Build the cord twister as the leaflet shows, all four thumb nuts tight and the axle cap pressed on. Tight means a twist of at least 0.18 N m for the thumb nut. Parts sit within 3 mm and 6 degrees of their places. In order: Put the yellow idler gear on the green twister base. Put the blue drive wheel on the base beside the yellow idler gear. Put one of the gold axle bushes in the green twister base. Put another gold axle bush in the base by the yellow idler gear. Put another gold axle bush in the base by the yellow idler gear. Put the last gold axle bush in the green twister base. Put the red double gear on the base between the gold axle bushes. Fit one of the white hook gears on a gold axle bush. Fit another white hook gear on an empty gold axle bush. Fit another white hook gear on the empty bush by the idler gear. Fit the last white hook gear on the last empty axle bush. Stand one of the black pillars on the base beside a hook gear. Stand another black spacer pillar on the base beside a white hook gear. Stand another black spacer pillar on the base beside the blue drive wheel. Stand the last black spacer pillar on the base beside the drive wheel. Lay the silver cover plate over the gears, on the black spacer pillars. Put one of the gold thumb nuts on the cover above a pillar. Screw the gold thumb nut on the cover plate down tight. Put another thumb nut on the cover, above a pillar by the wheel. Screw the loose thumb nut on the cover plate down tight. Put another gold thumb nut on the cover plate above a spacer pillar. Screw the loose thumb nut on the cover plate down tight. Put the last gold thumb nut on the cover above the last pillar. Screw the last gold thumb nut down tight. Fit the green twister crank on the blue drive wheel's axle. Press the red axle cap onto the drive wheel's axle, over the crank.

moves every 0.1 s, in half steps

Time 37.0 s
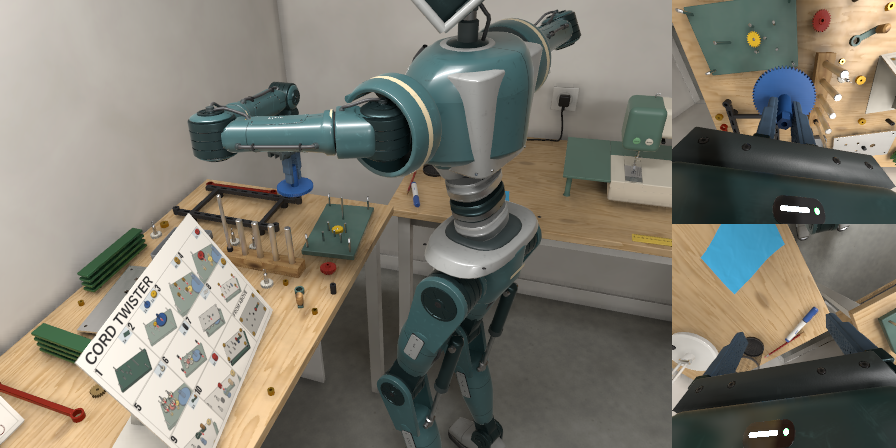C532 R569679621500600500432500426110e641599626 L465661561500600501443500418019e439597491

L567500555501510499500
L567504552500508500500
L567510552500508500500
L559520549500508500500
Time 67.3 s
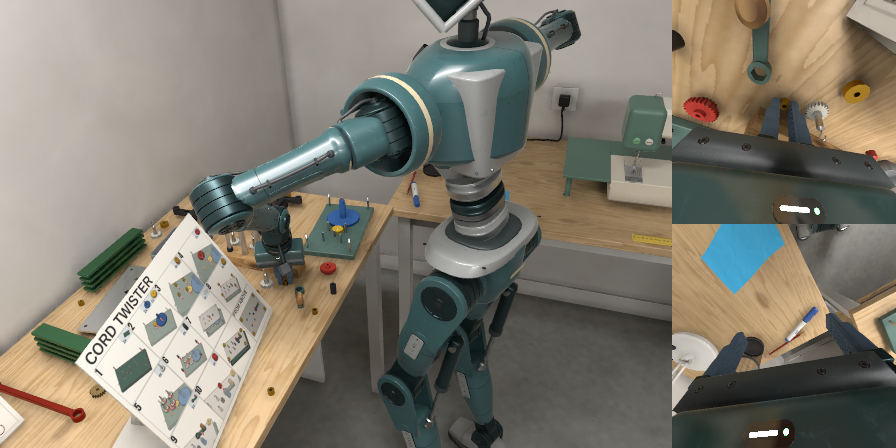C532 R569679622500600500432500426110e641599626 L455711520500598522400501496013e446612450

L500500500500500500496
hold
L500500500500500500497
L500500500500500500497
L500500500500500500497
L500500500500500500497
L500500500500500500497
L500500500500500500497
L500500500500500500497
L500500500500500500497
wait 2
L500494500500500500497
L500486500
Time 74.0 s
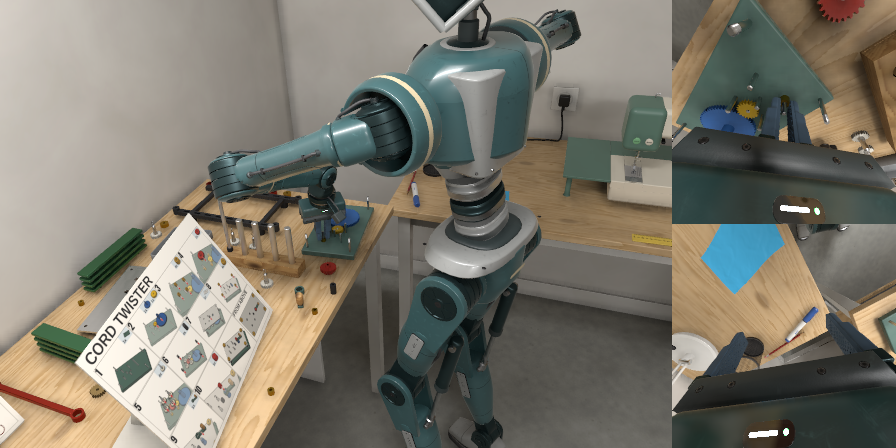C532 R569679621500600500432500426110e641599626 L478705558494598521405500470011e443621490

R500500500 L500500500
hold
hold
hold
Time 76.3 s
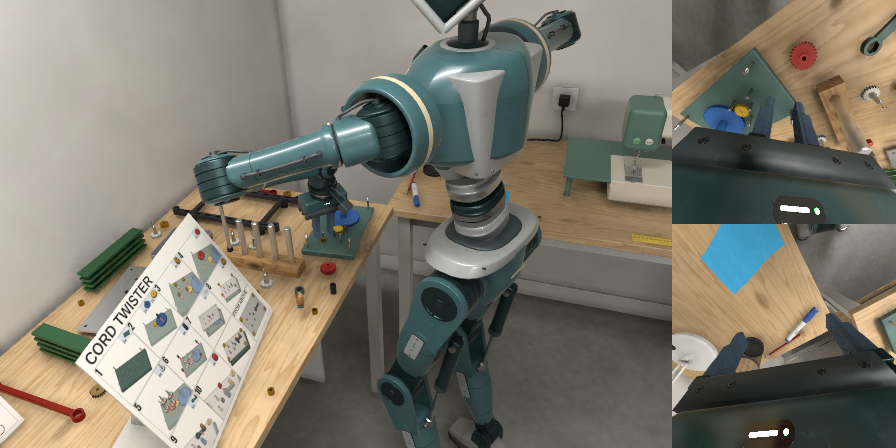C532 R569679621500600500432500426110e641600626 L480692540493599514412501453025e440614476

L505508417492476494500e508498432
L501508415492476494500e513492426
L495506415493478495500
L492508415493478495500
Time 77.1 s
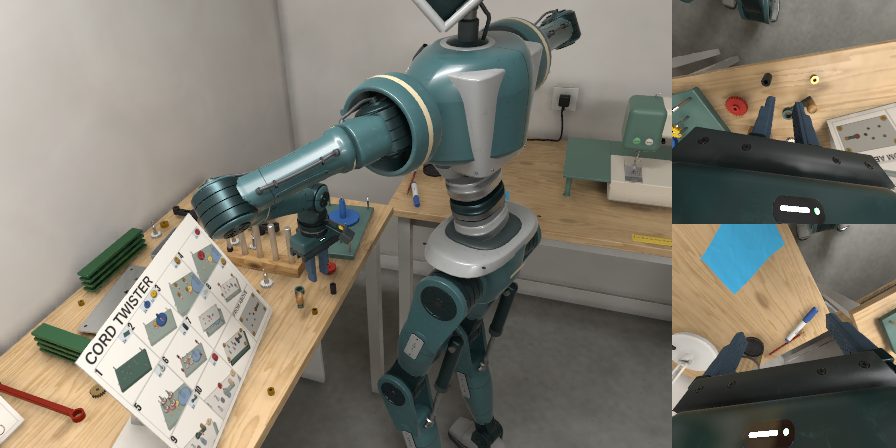C532 R569679621500600500432500426110e641599626 L477696503498600504432501427025e450608440

L485512443497488497500
L489520456496490498500
L493526469496492498500
L496526484
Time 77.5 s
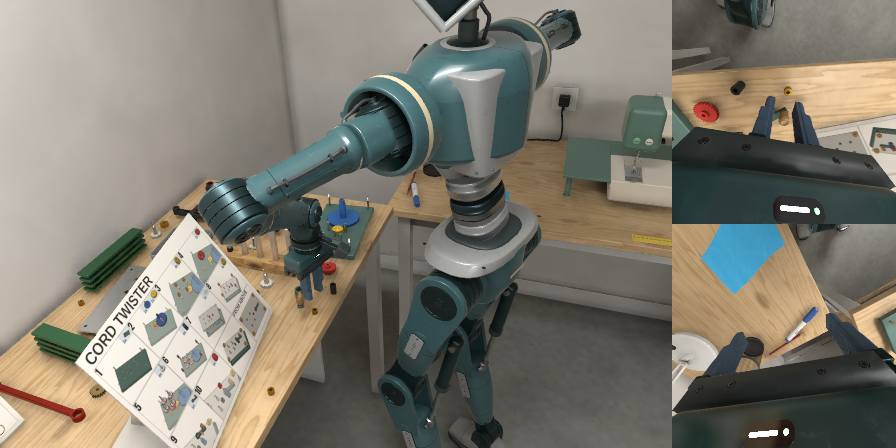C532 R569679621500600500432500426110e641599626 L474700494500600501438501421025e455605433

L498524491500498500500
L500516497
L500510500
L500506500
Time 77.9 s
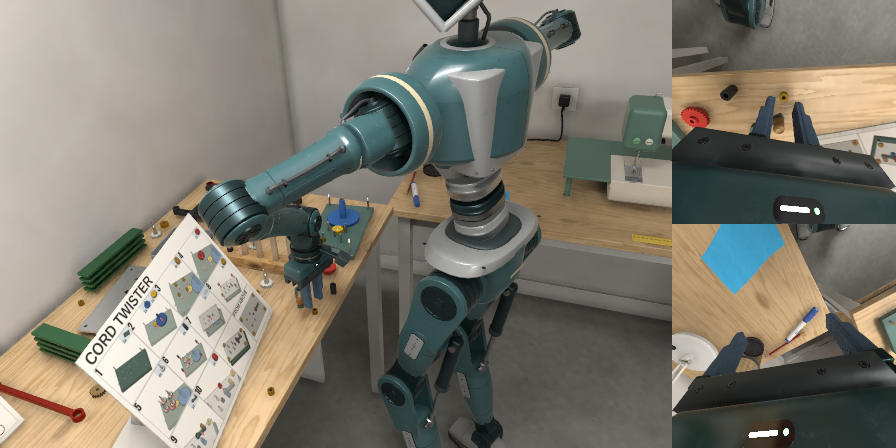C532 R569679621500600500432500426110e641599626 L474704492500600501439501421025e455606434

hold
L500500500
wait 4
L500502500
L500504500
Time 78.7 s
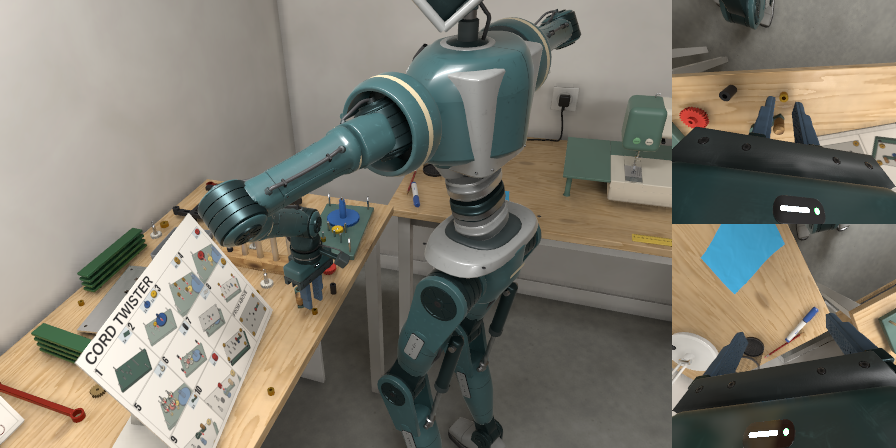C532 R569679621500600500432500426110e641599626 L474704492500600501439501421025e455606434

L500506500
L500510500
L500512500
L500512500
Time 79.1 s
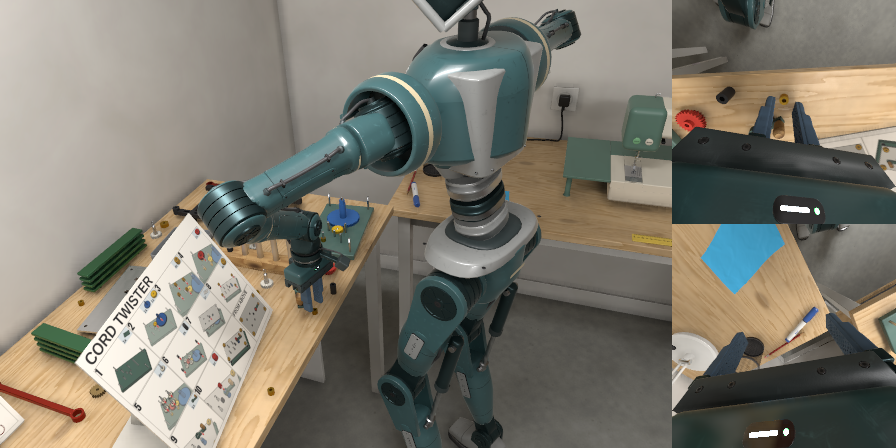C532 R569679621500600500432500426110e641599626 L474707492500600501439501421025e454607435

L500510500
L500510500
L500512500
L500512500
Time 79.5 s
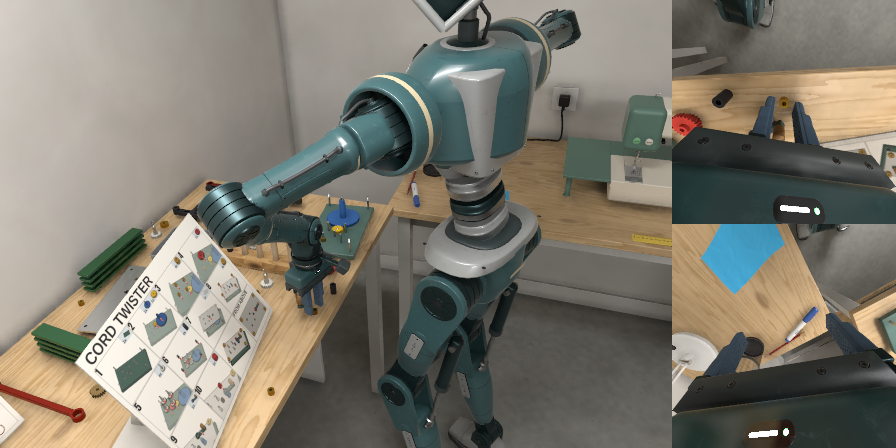C532 R569679621500600500432500426110e641599626 L474709492500600501439501421025e453609436

L500512500
L500510500
L500508500
L500506500
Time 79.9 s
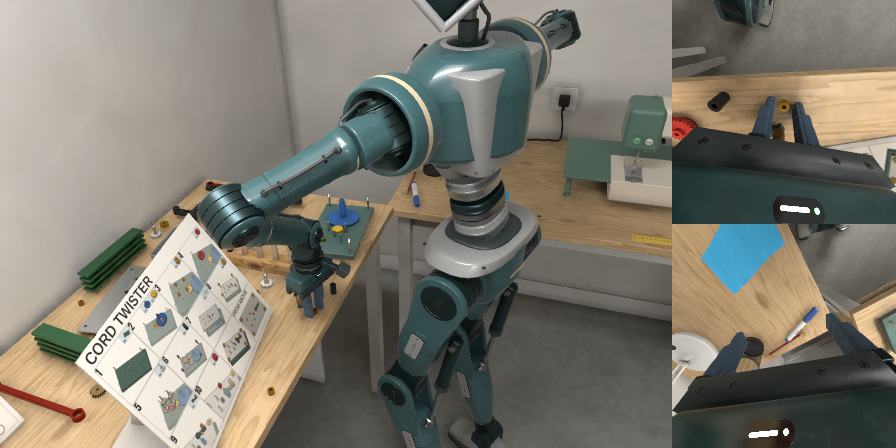C532 R569679621500600500432500426110e641599626 L474711492500600501439501421025e453610437

L500504500
hold
hold
L500500500500500500495
hold
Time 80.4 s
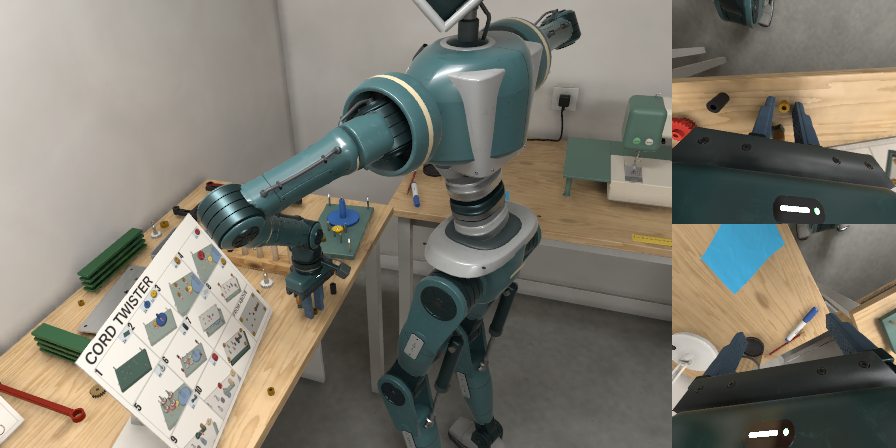C532 R569679621500600500432500426110e641599626 L474712492500600501439501421021e453610438

hold
L500500500500500500495
hold
L500500500500500500495
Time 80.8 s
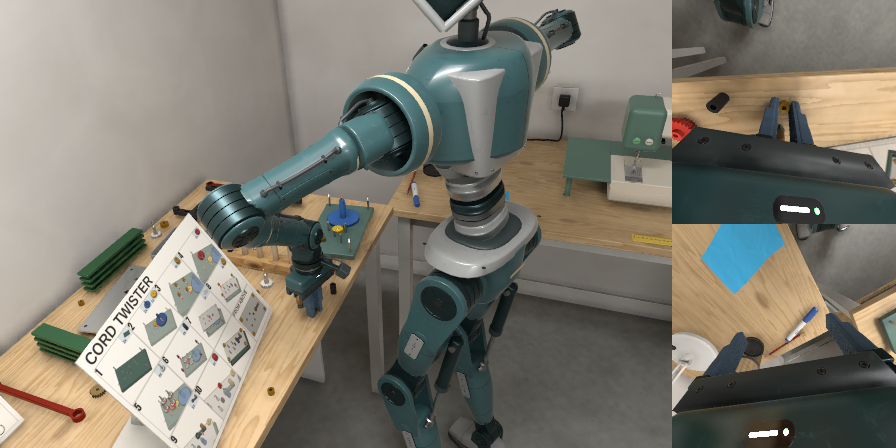C532 R569679621500600500432500426110e641599626 L474712492500600501439501421012e453610438

hold
L500500500500500500497
hold
L500500500500500500497
L500500500500500500497
L500500500500500500497
L500500500500500500497
L500500500500500500497
L500500500500500500497
L500500500500500500497
L500500500500500500497
L500500500500500500497
L500494500500500500497
L500488500
L500478500
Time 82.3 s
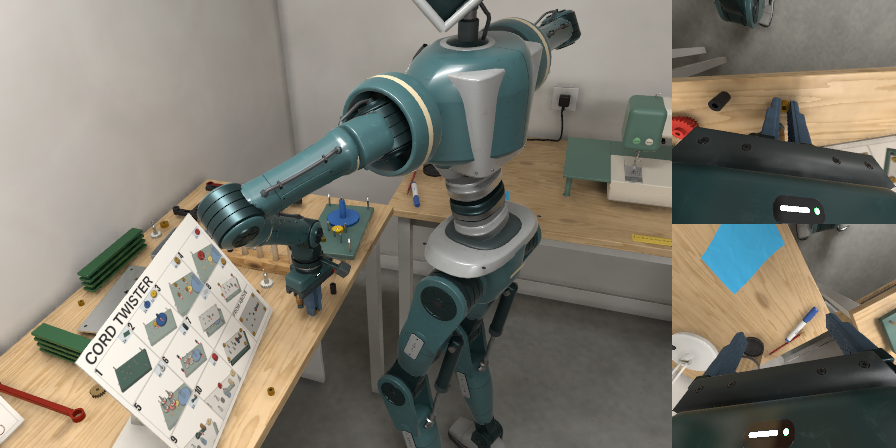C532 R569679621500600500432500426110e641599626 L474710492500600501439501421012e453609437

L503468500
L503456503
L501446507
L507450526500498500500
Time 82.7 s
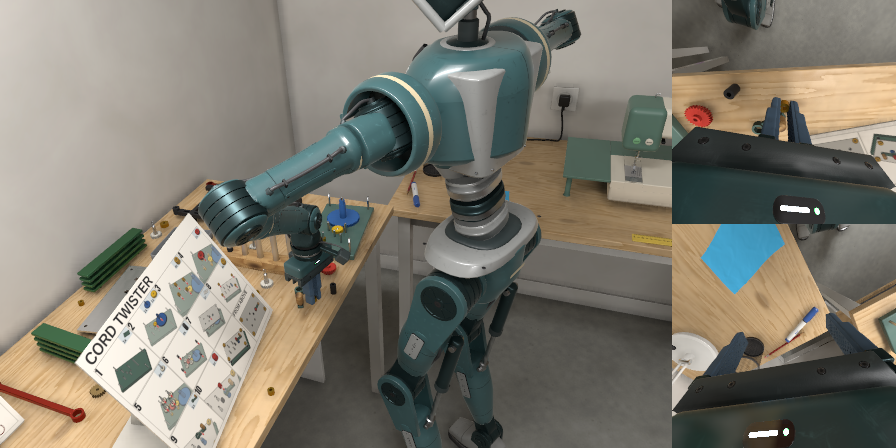C532 R569679621500600500432500426110e641599626 L475701493500600501439501421012e455605433

L515464552500494500500e473508538
L520478569500492500500e457520569
L521486579500492500500
L522492580500490500500
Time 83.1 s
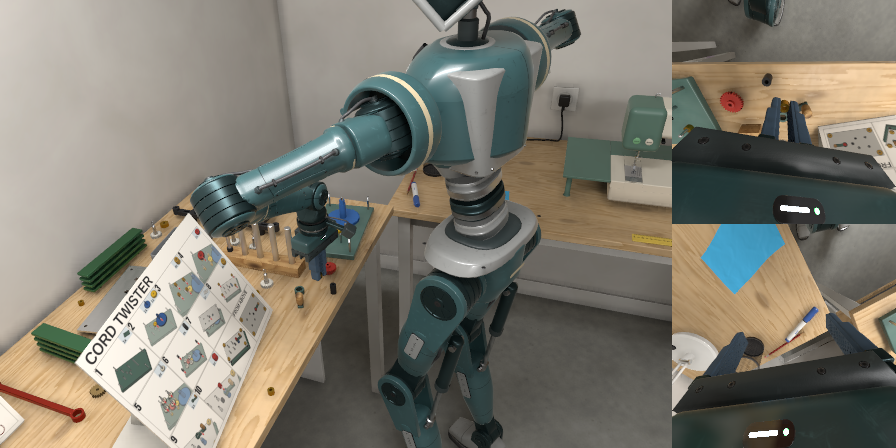C532 R569679622500600500432500426110e641599626 L479695507500600501443501418012e448609445

L519492583500490500500
L518494581500492500500
L518494581501492499500e480520594
L518496581501492499497
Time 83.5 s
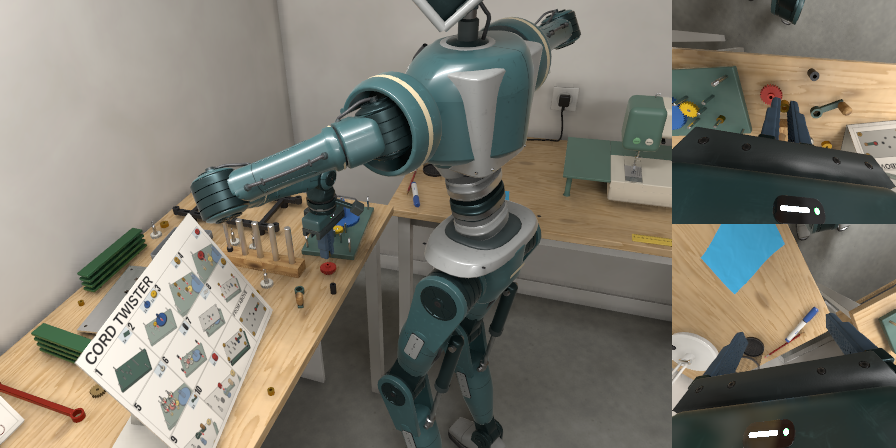C532 R569679621500600500432500426110e641599626 L483694525500600501449501414012e442615466

L518496581500492500500
L521498582500492500500
L519500580500492500500
L518500576501494501500
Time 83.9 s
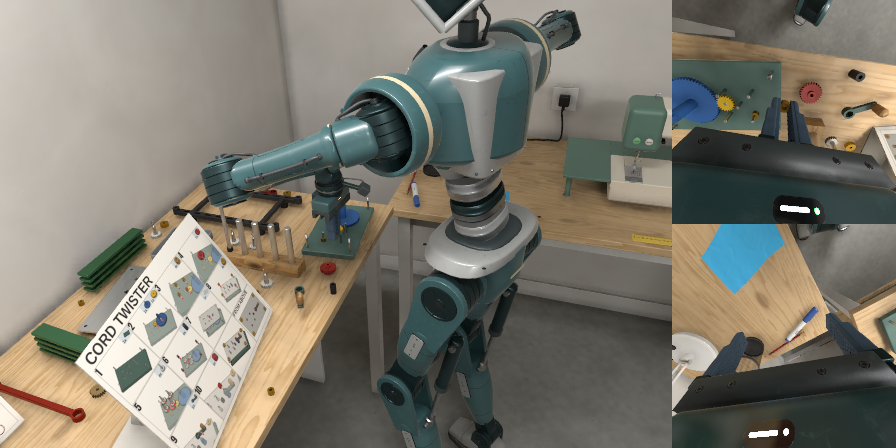C532 R569679621500600500432500426110e641600626 L487693543500600501455500411012e442620486

L518498567503494500500
L516500559501494499500e512504557
L513502553500494500500
L512502549500496500500
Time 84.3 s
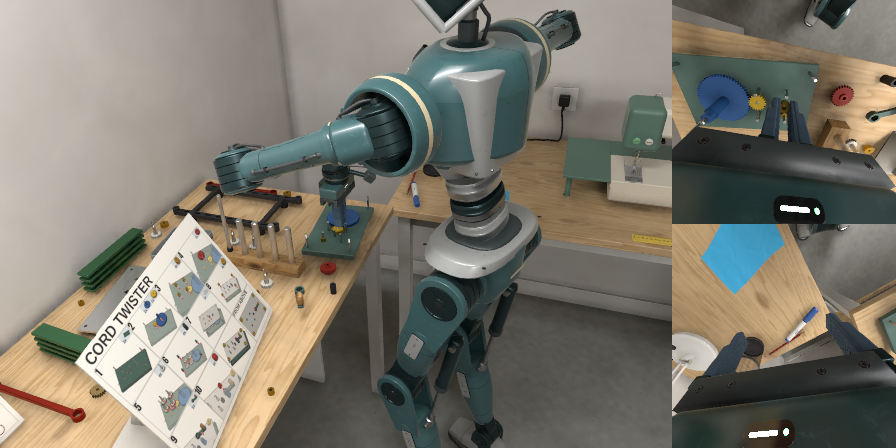C532 R569679621500600500432500426110e641599626 L491693557500600501459501409012e445622499

L511500544500496500500
L508504536
L509510530503498500500
L508516520
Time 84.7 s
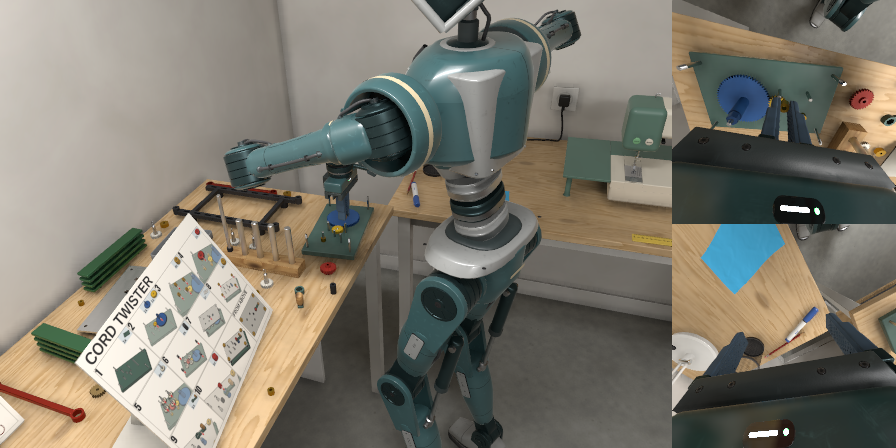C532 R569679621500600500432500426110e641599626 L493694565500600501461501408012e448624507

L502518509500498500500
L500516503
L500510500
L500506500
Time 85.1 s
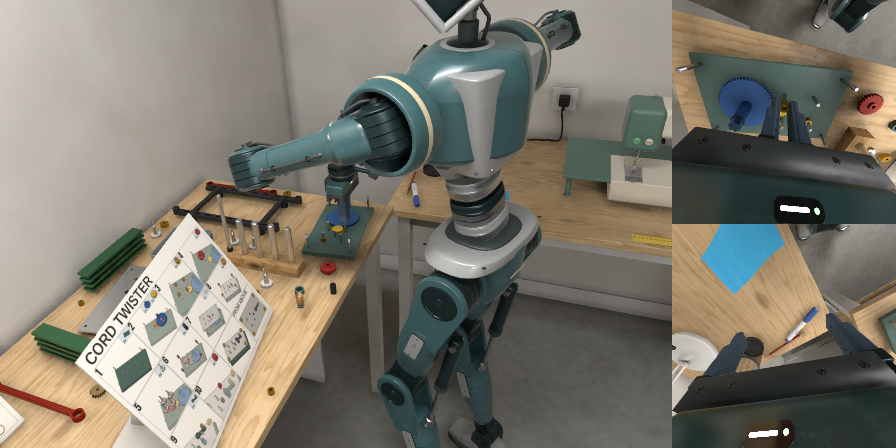C532 R569679621500600500432500426110e641599626 L493698567500600501462501408012e449626508

hold
hold
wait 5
L497502500
L496504498
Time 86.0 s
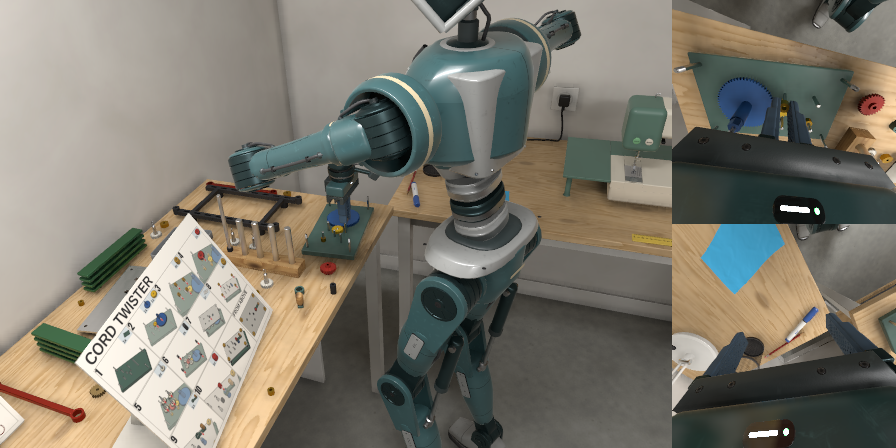C532 R569679621500600500432500426110e641599626 L493698567500600501462501408012e449626508

L499506499
L500504500
L500504500
L500504500
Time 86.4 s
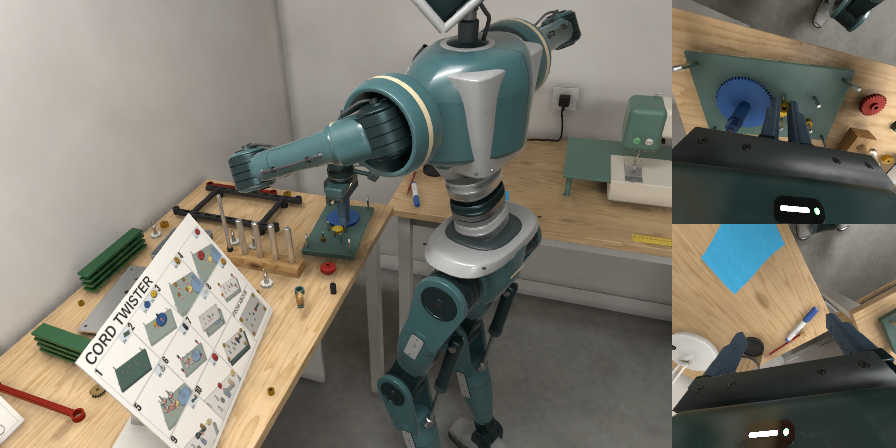C532 R569679621500600500432500426110e641599626 L493699566500600501462501408012e449626507

L500506500
L500508500
L500508500
L499510501
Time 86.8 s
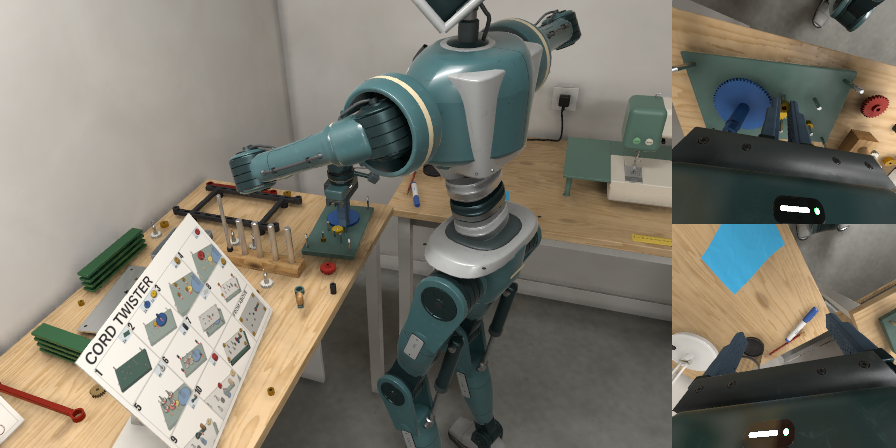C532 R569679621500600500432500426110e641599626 L493701566500600501462501408012e450627507

L499510501
L499508501
L499506501
L500508500
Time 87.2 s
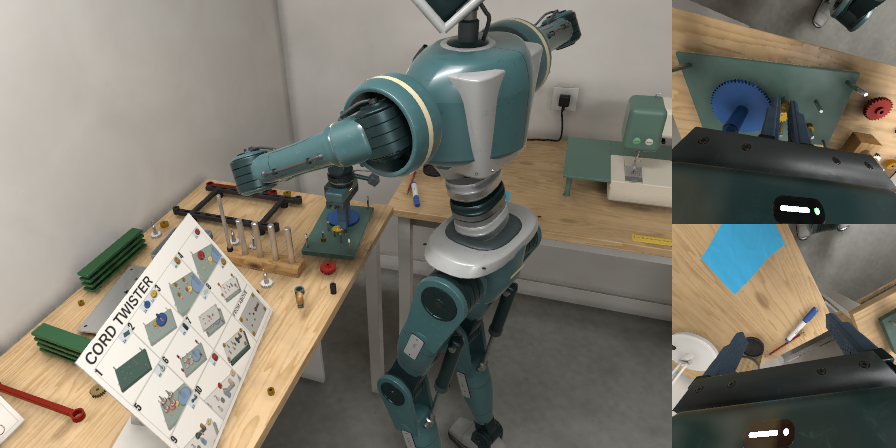C532 R569679621500600500432500426110e641599626 L493702566500600501462501408012e450628507

L500508500
L500508500
L500510500
L500508500
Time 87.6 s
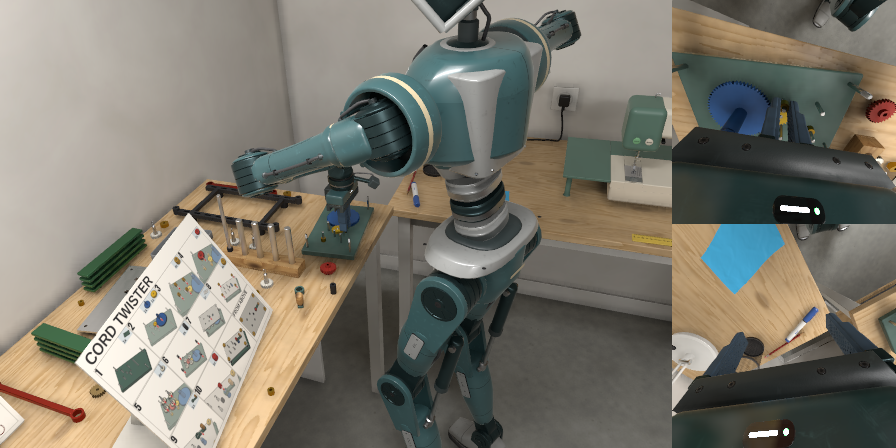C532 R569679621500600500432500426110e641599626 L493704566500600501462501408012e451629507

L500504500
hold
hold
L500500500500500500513
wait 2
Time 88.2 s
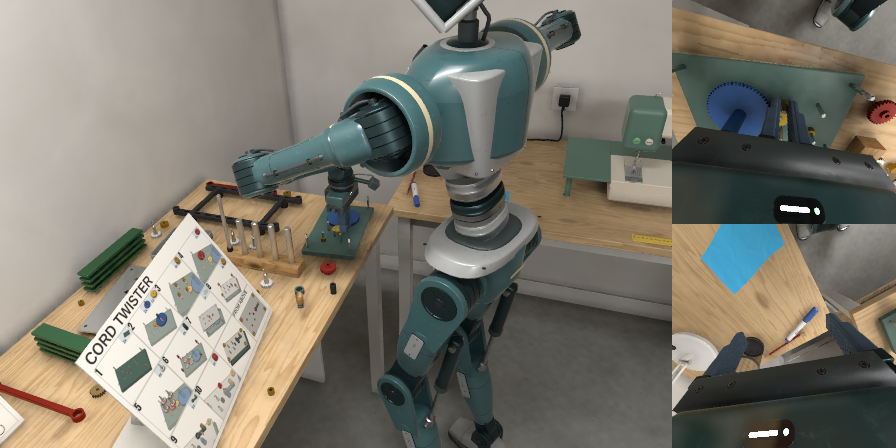C532 R569679621500600500432500426110e641599626 L493705566500600501462501408012e451629507

hold
hold
hold
hold
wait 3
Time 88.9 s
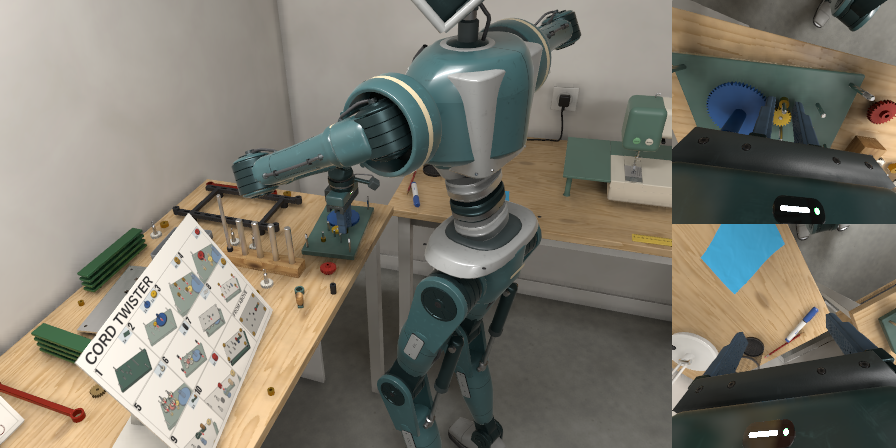C532 R569679621500600500432500426110e641599626 L493705566500600501462501408025e451629507

Re497490503 L500492500
L500482500
L500472500
L500462497
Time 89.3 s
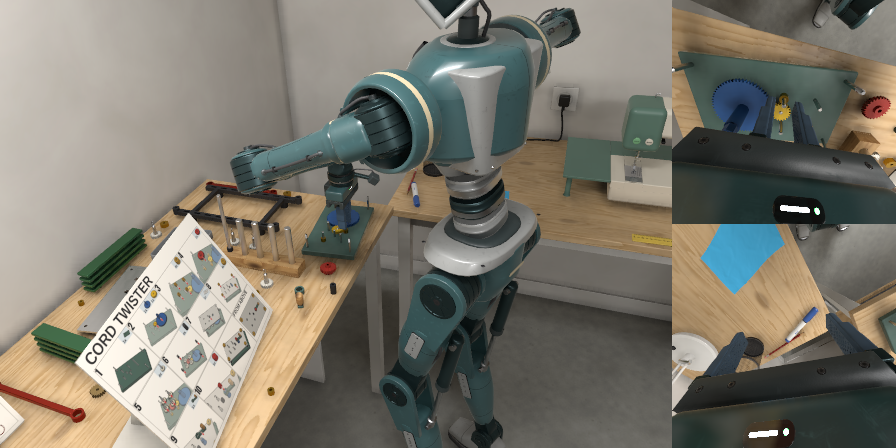C532 R569679621500600500432500426110e640598627 L493700566500600501462501408025e450627507

L496454484
L492456464
L487474441
L482494421500498500500
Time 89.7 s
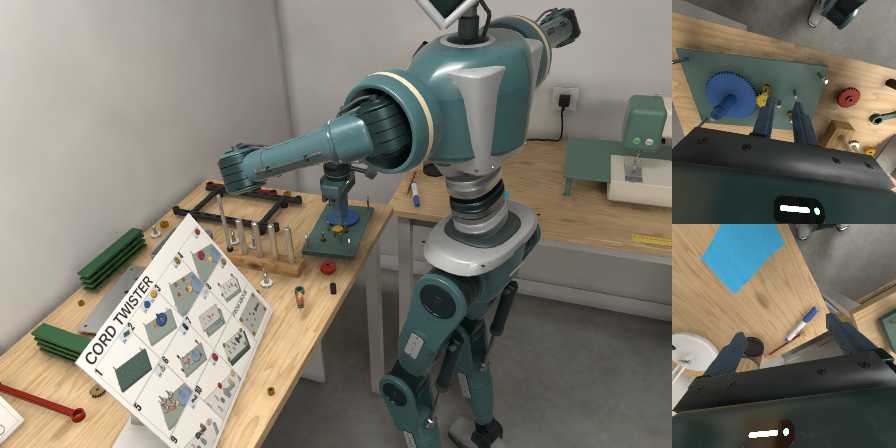C532 R569679622500600500432500426110e640598627 L490693557500600501462501407025e446623500

L480502413e479486421
L481504414500498500500e484482420
L479504416
L478504414499496499500
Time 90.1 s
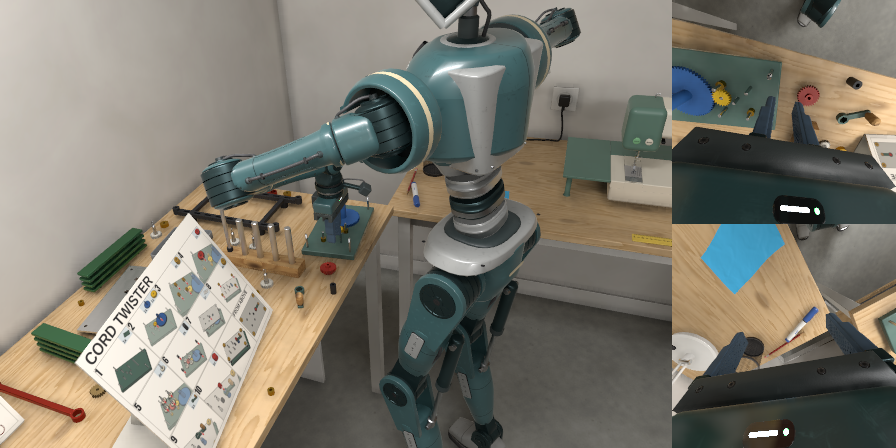C532 R569679622500600500432500426110e640598627 L486693540499600502463502407025e442619481

L475504411
L477502413499496501500
L474500415499494501500
L471500418499494499500
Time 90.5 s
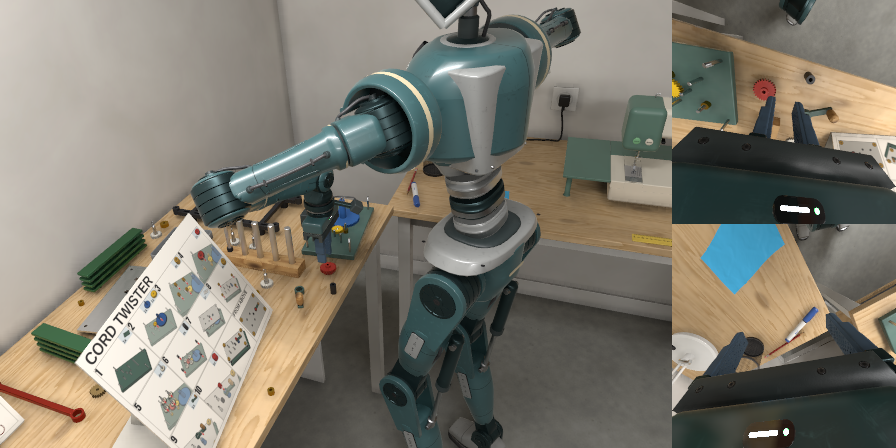C532 R569679621500600500432500426110e640598627 L480694518500600501467501405025e444615459

L470502417499494499500
L468502415500492500500
L468504415499492501500
L470506417499492501500
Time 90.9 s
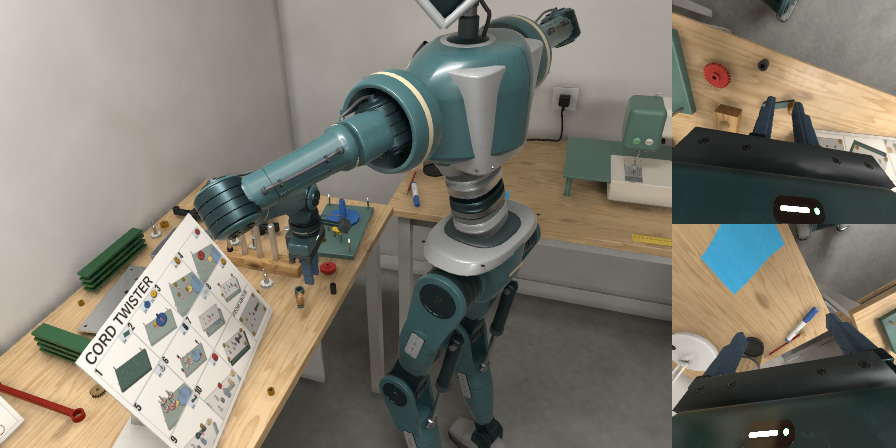C532 R569679621500600500432500426110e640598627 L473694500500600501473501404025e452606438

L468506418500494500500
L468504418500494500500
L471506415500492500500
L475506417500494500500e559464449
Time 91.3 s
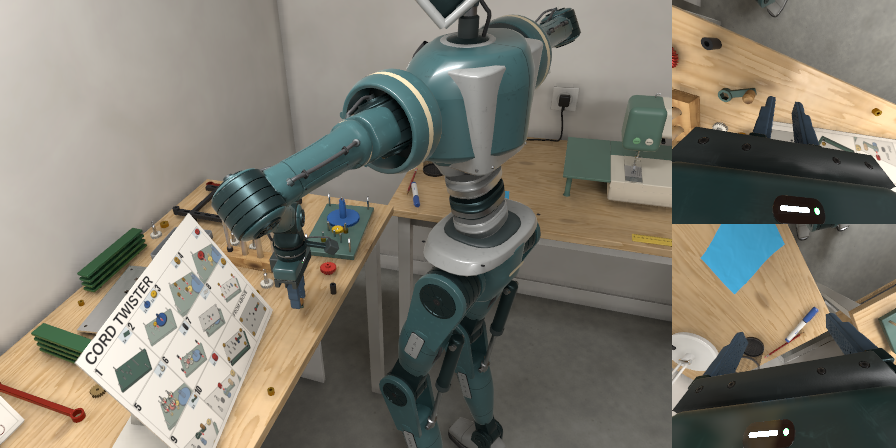C532 R569679621500600500432500426110e640598627 L466696481500600501478501402025e464596423

L478506414499494501500e560466453
L478506411499494501500
L478508411500494500500
L477510413
